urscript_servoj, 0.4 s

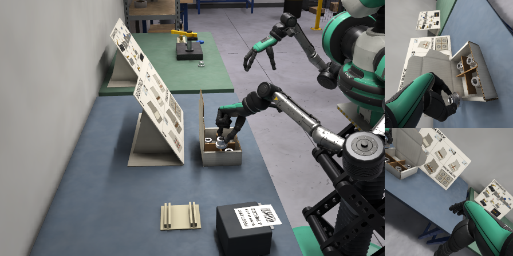R joints -13 35 52 143 61 -104 4, 306 -394 188, 0 0 -100, 100 0 0, 96, tips 15 -12 123, 21 106 124, 4 106 125, -13 107 122, -28 104 102. L joints 58 38 -63 112 35 -65 -5, 531 51 108, 46 25 -85, -47 88 0, 12, tips 16 -27 124, 15 -64 125, 6 -45 63, -10 -43 56, -22 -42 51. Torso joints 288. Base. Camera 712 1135 717, -6 -88 -47, -100 8 -1
servoj([-0.2254, 0.6093, 0.9076, 2.5032, 1.0578, -1.8125, 0.0763]) # right
rq_move(0) # right
set_thumb([0.015, -0.012, 0.123]) # right
set_index([0.021, 0.106, 0.124]) # right
set_middle([0.004, 0.106, 0.125]) # right
set_ring([-0.013, 0.107, 0.122]) # right
set_little([-0.028, 0.104, 0.102]) # right
servoj([1.0167, 0.6645, -1.0943, 1.9593, 0.6145, -1.1395, -0.0812]) # left
rq_move(223) # left
set_thumb([0.016, -0.027, 0.124]) # left
set_index([0.015, -0.064, 0.125]) # left
set_middle([0.006, -0.045, 0.063]) # left
set_ring([-0.010, -0.043, 0.056]) # left
set_little([-0.022, -0.042, 0.051]) # left
set_torso([0.288])
set_base([0.000, 0.000, 0.0000])

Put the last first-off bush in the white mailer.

servoj([-0.2252, 0.6085, 0.9087, 2.5038, 1.0587, -1.8132, 0.0762]) # right
servoj([1.0287, 0.5381, -1.1313, 1.8093, 0.5711, -1.0965, -0.1066]) # left
rq_move(255) # left
set_thumb([0.016, -0.043, 0.119]) # left
set_index([0.018, -0.047, 0.119]) # left
set_ring([-0.010, -0.042, 0.056]) # left
set_little([-0.021, -0.042, 0.050]) # left
set_base([0.000, 0.000, 0.0004])
